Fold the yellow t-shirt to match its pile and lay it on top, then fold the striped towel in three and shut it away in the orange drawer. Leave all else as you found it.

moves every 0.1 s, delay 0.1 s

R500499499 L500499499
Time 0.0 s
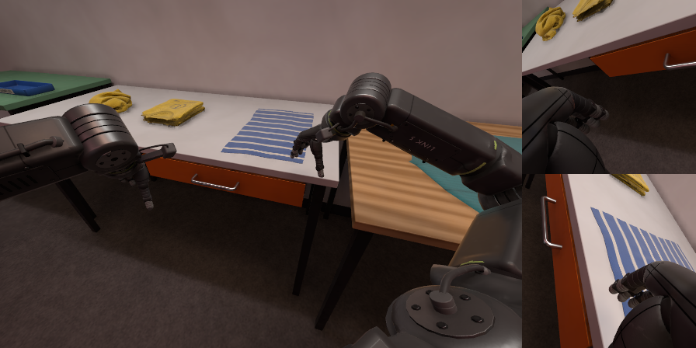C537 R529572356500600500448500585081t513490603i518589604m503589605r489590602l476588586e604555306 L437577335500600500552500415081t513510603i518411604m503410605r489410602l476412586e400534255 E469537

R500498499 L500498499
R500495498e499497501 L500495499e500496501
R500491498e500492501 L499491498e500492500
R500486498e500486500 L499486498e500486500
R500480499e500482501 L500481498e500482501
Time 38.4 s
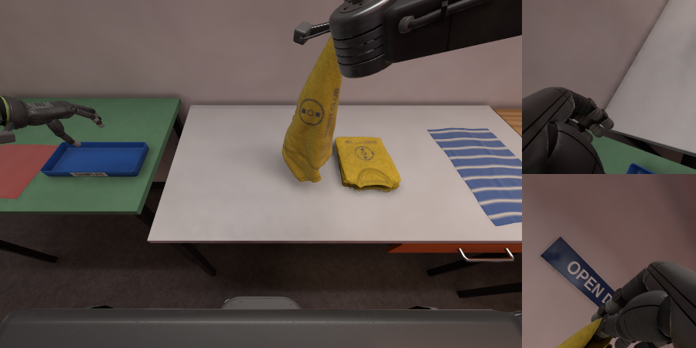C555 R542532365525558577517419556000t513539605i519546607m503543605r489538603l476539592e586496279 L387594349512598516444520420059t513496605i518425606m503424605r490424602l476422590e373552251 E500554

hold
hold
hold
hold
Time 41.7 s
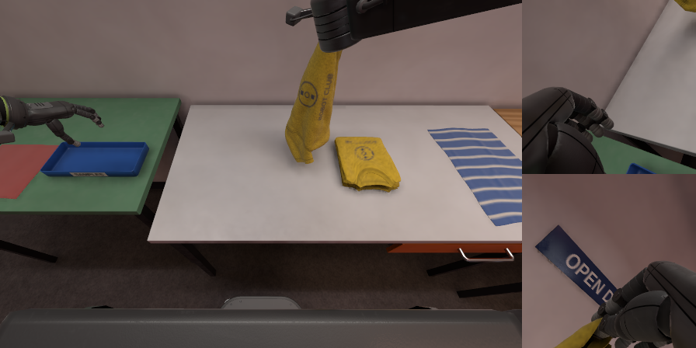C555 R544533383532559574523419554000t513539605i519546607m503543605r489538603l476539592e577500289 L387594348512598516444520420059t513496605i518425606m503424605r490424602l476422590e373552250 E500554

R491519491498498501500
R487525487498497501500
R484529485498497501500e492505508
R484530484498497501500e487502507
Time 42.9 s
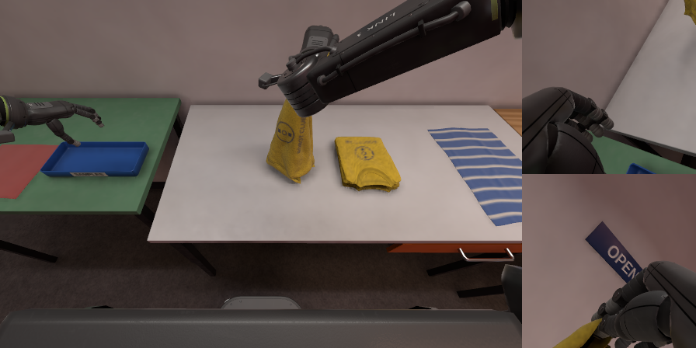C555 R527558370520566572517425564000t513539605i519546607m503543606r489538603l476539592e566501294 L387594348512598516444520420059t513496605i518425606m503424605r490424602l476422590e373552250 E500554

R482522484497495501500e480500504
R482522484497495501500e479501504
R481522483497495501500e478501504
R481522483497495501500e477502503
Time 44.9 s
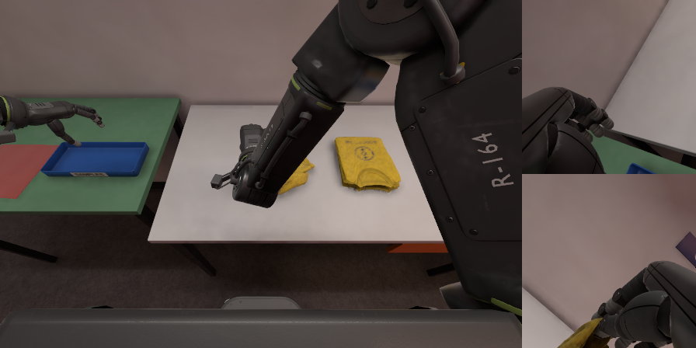C555 R491599343496579561492439579000t513539605i519546607m503543606r489538603l476539592e530514299 L387595349512598516444520420059t513496605i518425606m503424605r490424602l476422590e373552251 E500554

R481522485496491499500e496522510
R481522486496491499500e498522510
R481522486496491499500e499523510
R481523486497491499500e500527511
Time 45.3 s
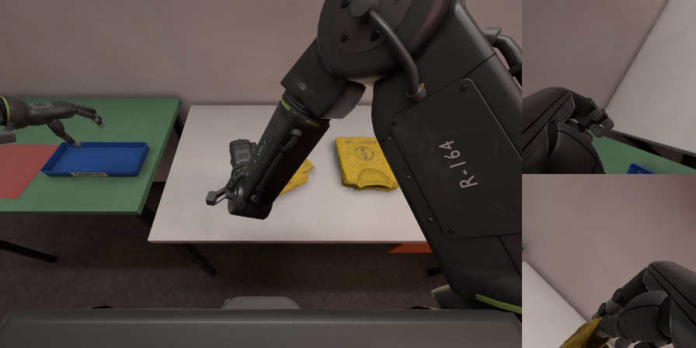C555 R484608338491582556483443580000t513539605i519546607m503543606r489538603l476539592e529522303 L387595349512598516444520420059t513496605i518425606m503424605r490424602l476422590e374552251 E500554

R481523486497491499500e503529512
R481523486496491499500e505530512
R481522485496491499500e505530511
R481522485496491500500t509545466e504529509
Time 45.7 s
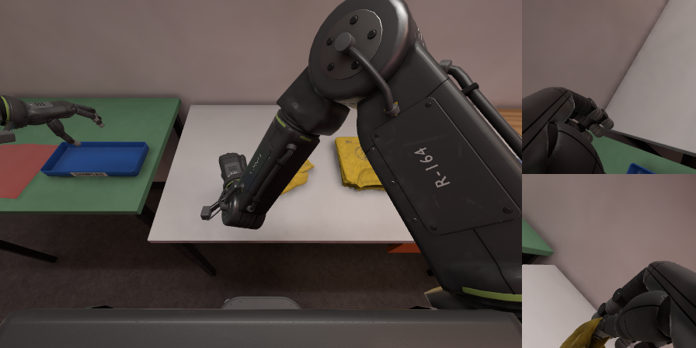C555 R476616333487585552473447580000t513539605i519546607m503543606r489538603l476539592e530532307 L387594349512598516444520420059t513496605i518425606m503424605r490424602l476422590e374552251 E500554

R481523485496491500500e504531508
R481523486496491500500e504532507
R481522487497491499500e504532506
R481522487497491499500e505531505
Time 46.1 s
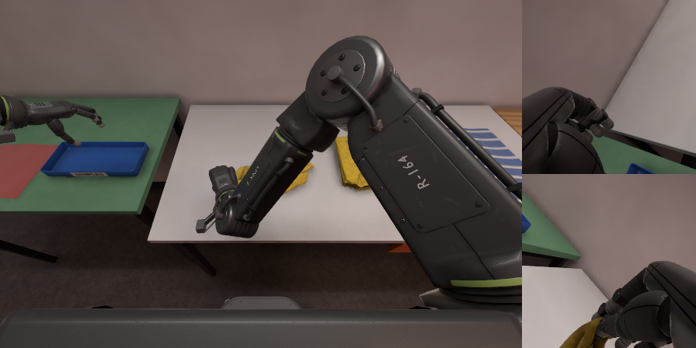C555 R469625328483587546464451579000t513539605i519546607m503543606r489538603l476539592e531543309 L387594349512598516444520420059t513496605i518425606m503424605r490424602l476422590e374552251 E500554

R481523487497491499500e505534504
R481523487496491499500e505534502
R481523487496491499500e502532500
R481522487496491500500e503532499
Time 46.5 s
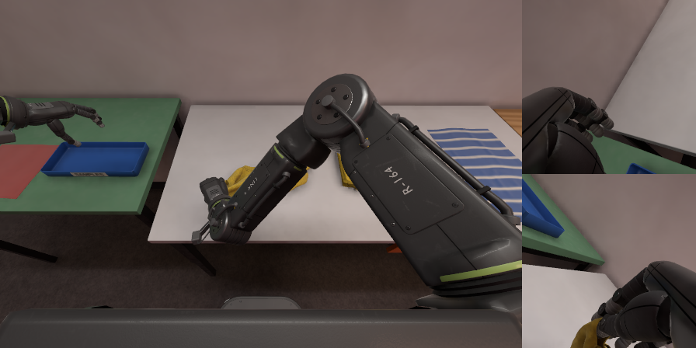C555 R462633324480589540455455577000t513539605i519546607m503543606r489538603l476539592e532554310 L387594348512598516444520420059t513496605i518425606m503424605r490424602l476422590e374552251 E500554

R480522487496491500500e501533497
R481523487496491499500e502533496
R481523487497491499500e502531495
R482521488497491499500e500530494
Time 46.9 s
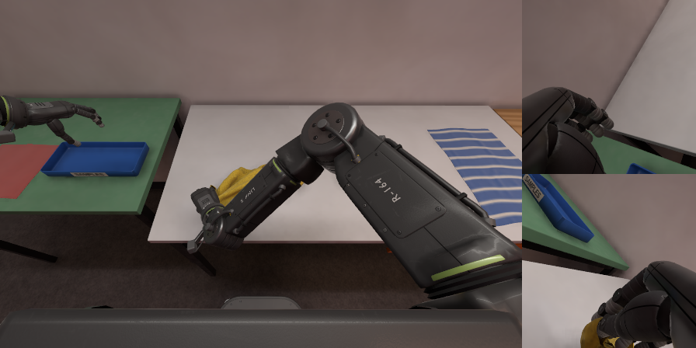C555 R454642319477591534446459574000t513539605i519546607m503543606r489538603l476539592e533566309 L387595348512598516444520420059t513496605i518425606m503424605r490424602l476422590e374552251 E500554

R488514491
R494507495
hold
hold
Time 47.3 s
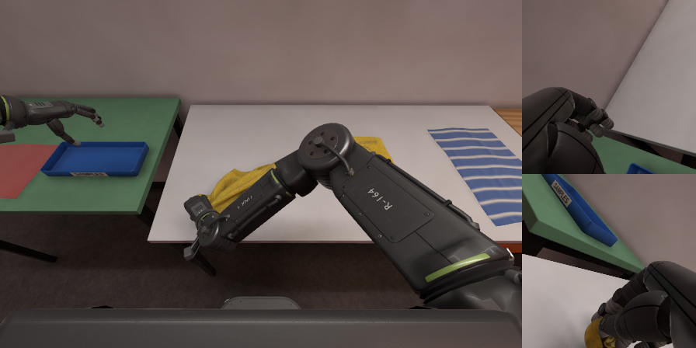C555 R450646317476592530441461571000t513539605i519546607m503543606r489538603l476539592e533571308 L387594349512598516444520420059t513496605i518425606m503424605r490424602l476422590e374552251 E500554

hold
hold
hold
R502499500
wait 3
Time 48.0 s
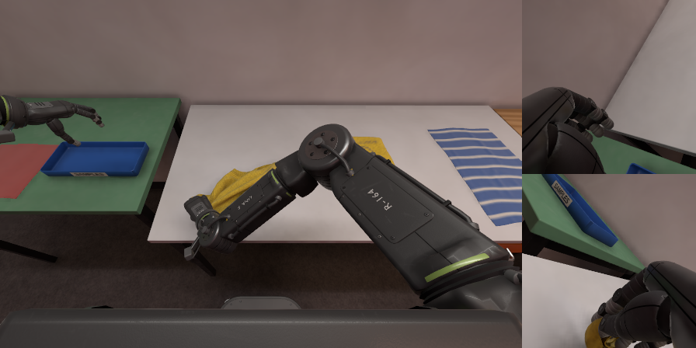C555 R450646317476592530441461571000t513539605i519546607m503543606r489538603l476539592e533571308 L387594349512598516444520420059t513496605i518425606m503424605r490424602l476422590e374552251 E500554

Rt508544468i495470483l500501500
Rt505531482i497481491m501495496r499508501l498506501
Rt501505496i499505499m500513500r498522501l498519502
Rt500476501i499521500m500524501r498529500l500530500
Rt501467500i499524498m500522500r501524499
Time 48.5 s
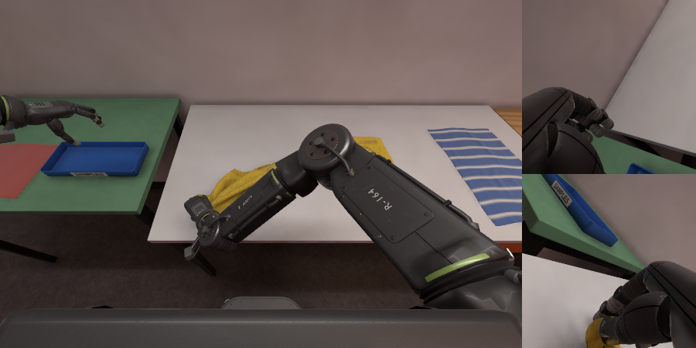C555 R450646317476592530441461571003t513538604i518553607m503554606r488557604l474557594e533571308 L387594349512598516444520420059t513496605i518425606m503424605r490424602l476422590e374552251 E500554

Rt500464499i499522498m501519499l502515498
Rt500483499i500509499m500508499r502506499l502506499
Rt500495499i500502500m500503500
Rt500501500i500498500
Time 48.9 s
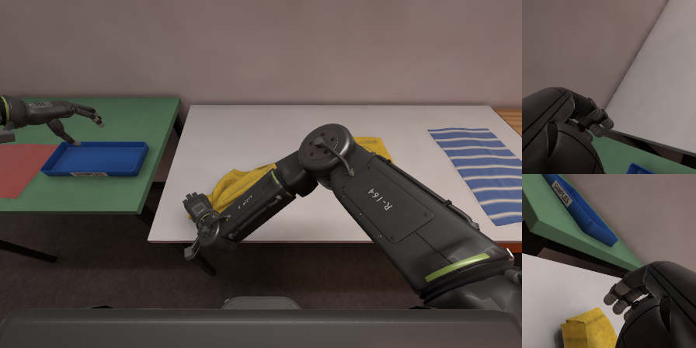C555 R450646317476592530441461571051t513507604i518571605m503571605r490571602l477573592e533571308 L387594349512598516444520420059t513496605i518425606m503424605r490424602l476422590e374552251 E500554

hold
Ri500499500
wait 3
R502482500498499499500e511495504
R503464500497498498500e521488508
R504452501496497497500e526487509
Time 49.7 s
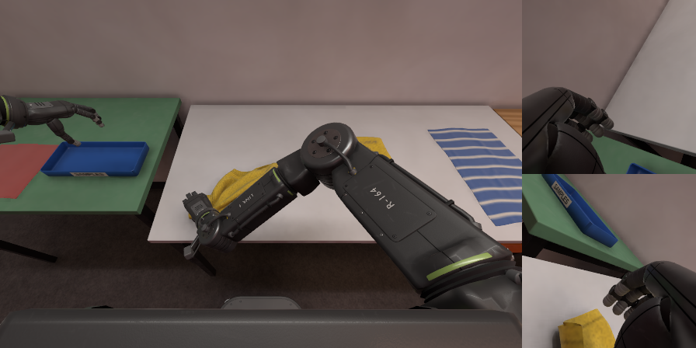C555 R451641317477593528440463571050t513508604i518570605m503571605r490571602l477572592e536569309 L387594349512598516444520420059t513496605i518425606m503424605r490424602l476422590e374552251 E500554

R505452501496497497500e526487508
R505458503496497497500e523490506
R506465503496497497500e519492504
R507474504497497498500 L501499499500501501500
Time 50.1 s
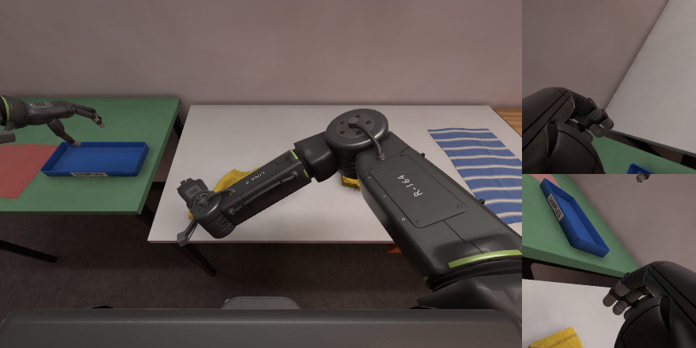C555 R452626318480595523436469571050t513508604i518570605m503571605r490571602l477572592e545565312 L387594349512598516444520420059t513496605i518425606m503424605r490424602l476422590e373552251 E500554

R509480504498498498500 L502499499499502501500
R512484504 L503499499499503501500
R514485504499499499500 L503499499499503501500
R516485505499498499500 L503500498499503502500
